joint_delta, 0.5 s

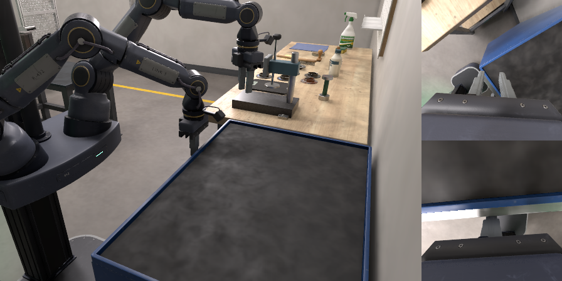R joints -47 69 -13 62 -4 63 43, 482 159 66, 0 0 -100, 0 -100 0, 0. L joints 3 38 -5 54 -17 86 -133, 579 338 241, 0 0 -100, 80 -60 1, 30. Torso joints 542. Camera 895 -634 572, -36 81 -46, 91 42 1

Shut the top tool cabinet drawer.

R458434499589500478529513
